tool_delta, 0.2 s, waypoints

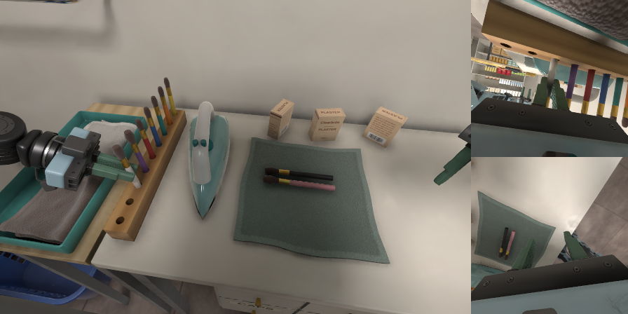R 327 273 173, 0 100 0, 49 0 -87, 56. L -216 370 285, 88 47 1, -1 0 100, 11. Base. Head 9 49. Camera 1284, 0 75 66, 100 0 0

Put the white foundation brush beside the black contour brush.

R500500500 L478500488500500501496 B500499500 E501500
